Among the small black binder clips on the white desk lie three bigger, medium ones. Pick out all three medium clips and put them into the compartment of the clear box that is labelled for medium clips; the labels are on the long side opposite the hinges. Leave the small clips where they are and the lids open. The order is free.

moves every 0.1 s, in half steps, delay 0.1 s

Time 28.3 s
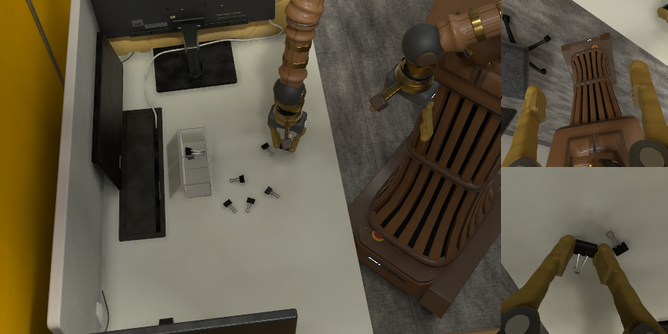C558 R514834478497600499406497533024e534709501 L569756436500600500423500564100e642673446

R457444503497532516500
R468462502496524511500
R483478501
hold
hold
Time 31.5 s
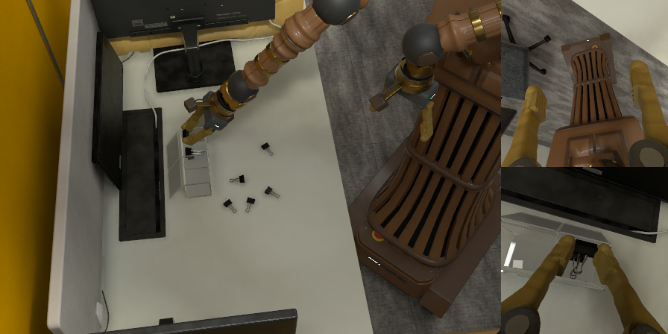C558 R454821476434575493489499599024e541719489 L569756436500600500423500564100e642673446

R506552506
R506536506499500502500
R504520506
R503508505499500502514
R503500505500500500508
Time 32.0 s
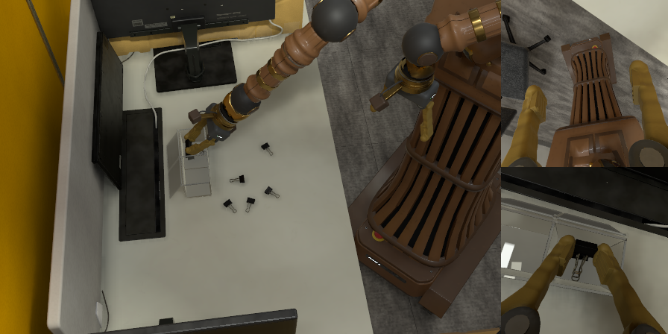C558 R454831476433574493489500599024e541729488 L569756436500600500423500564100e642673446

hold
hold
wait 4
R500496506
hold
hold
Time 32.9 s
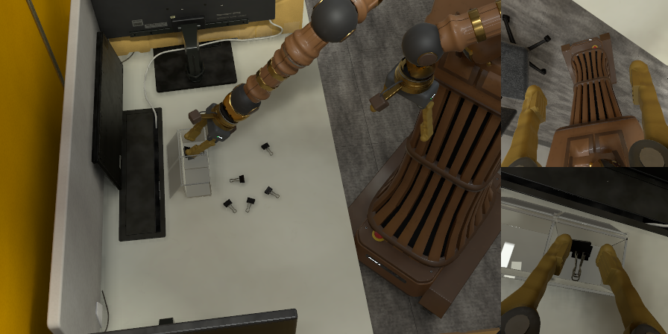C558 R455831476434574493488500599032e540730488 L569756436500600500423500564100e642673446

R501496504
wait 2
R507482504
R517464506
R539434509501500496500
R565414513501500490540
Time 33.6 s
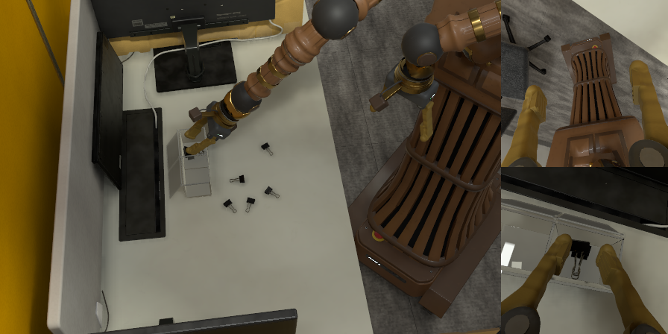C558 R456828476434574493488500599032e541728488 L568756436500600500423500564100e642673446

R597408517503502478540
R623416517502502467540
R634428516505500459538
R630438515505500459500
R603452515504500468500
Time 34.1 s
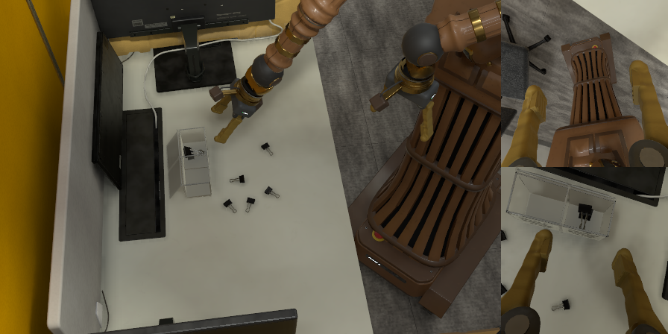C558 R476812479447585494489500599079e547702491 L569756436500600500423500564100e642673446

R572468511504500476500
R540484507
hold
R507498504
hold
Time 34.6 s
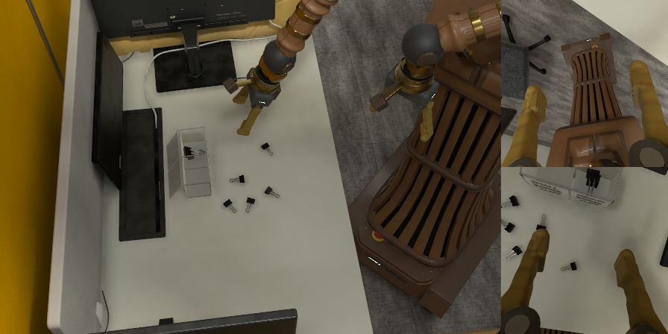C558 R488807480459591496489499599080e551691496 L569756436500600500423500564100e642673446

hold
hold
hold
hold
hold
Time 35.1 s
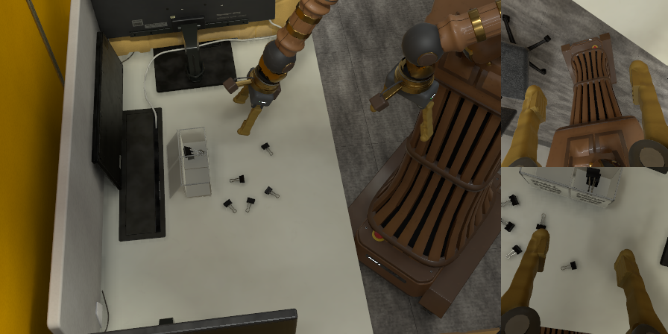C558 R488807480459591496489499599080e551691496 L569756436500600500423500564100e642673446

hold
hold
hold
hold
hold
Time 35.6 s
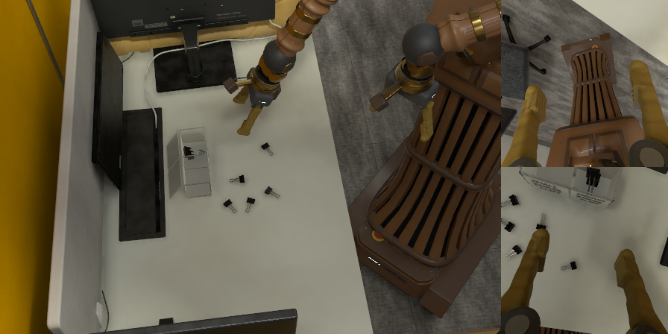C558 R488807480459591496489499599080e551691496 L569756436500600500423500564100e642673446

done
